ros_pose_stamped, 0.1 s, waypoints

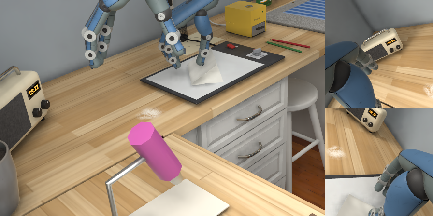R 704 -281 830, 3 3 -100, 99 11 3, 49, tips 26 38 198, 37 112 200, 7 113 200, -22 113 194. L 792 80 1011, 0 0 -100, -100 0 0, 154, tips 26 17 196, 37 -167 198, 7 -168 200, -22 -169 194. Camera 619 1021 1368, 13 -87 -47, -99 -8 -11
right_pose: {position: {x: 0.7038, y: -0.2807, z: 0.8298}, orientation: {x: 0.666, y: 0.745, z: 0.020, w: 0.002}}
right_gripper: {position: 0.0488}
right_thumb: {thumb_x: 0.0264, thumb_y: 0.0377, thumb_z: 0.1981}
right_index: {index_x: 0.0367, index_y: 0.1124, index_z: 0.1996}
right_middle: {middle_x: 0.0069, middle_y: 0.1125, middle_z: 0.1999}
right_ring: {ring_x: -0.0222, ring_y: 0.1135, ring_z: 0.1937}
left_pose: {position: {x: 0.7922, y: 0.0796, z: 1.0110}, orientation: {x: 0.707, y: -0.708, z: -0.001, w: 0.001}}
left_gripper: {position: 0.1536}
left_thumb: {thumb_x: 0.0265, thumb_y: 0.0174, thumb_z: 0.1964}
left_index: {index_x: 0.0371, index_y: -0.1672, index_z: 0.1984}
left_middle: {middle_x: 0.0070, middle_y: -0.1678, middle_z: 0.1995}
left_ring: {ring_x: -0.0220, ring_y: -0.1686, ring_z: 0.1936}

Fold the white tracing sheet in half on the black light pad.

right_pose: {position: {x: 0.6926, y: -0.2820, z: 0.8191}, orientation: {x: 0.661, y: 0.750, z: 0.019, w: 0.000}}
right_gripper: {position: 0.0494}
right_thumb: {thumb_x: 0.0266, thumb_y: 0.0373, thumb_z: 0.1982}
right_index: {index_x: 0.0367, index_y: 0.1126, index_z: 0.1996}
right_middle: {middle_x: 0.0069, middle_y: 0.1127, middle_z: 0.1998}
right_ring: {ring_x: -0.0222, ring_y: 0.1136, ring_z: 0.1937}
left_pose: {position: {x: 0.7917, y: 0.0802, z: 1.0110}, orientation: {x: 0.707, y: -0.707, z: 0.000, w: 0.001}}
left_index: {index_x: 0.0371, index_y: -0.1671, index_z: 0.1985}
